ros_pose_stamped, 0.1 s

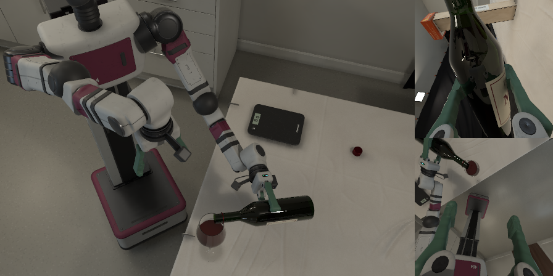R 529 2 561, 0 0 -100, 0 -100 0, 100. L 662 267 245, 95 -31 0, -4 -12 -99, 74. Camera 990 -131 1317, -50 28 -82, 47 88 1
right_pose: {position: {x: 0.5292, y: 0.0024, z: 0.5612}, orientation: {x: 1.000, y: 0.000, z: -0.001, w: 0.000}}
right_gripper: {position: 0.1000}
left_pose: {position: {x: 0.6623, y: 0.2673, z: 0.2446}, orientation: {x: -0.450, y: 0.547, z: -0.596, w: 0.379}}
left_gripper: {position: 0.0739}

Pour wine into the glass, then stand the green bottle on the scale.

right_pose: {position: {x: 0.5292, y: 0.0024, z: 0.5614}, orientation: {x: 1.000, y: 0.000, z: -0.001, w: 0.001}}
left_pose: {position: {x: 0.6612, y: 0.2671, z: 0.2503}, orientation: {x: -0.445, y: 0.550, z: -0.593, w: 0.385}}
left_gripper: {position: 0.0600}
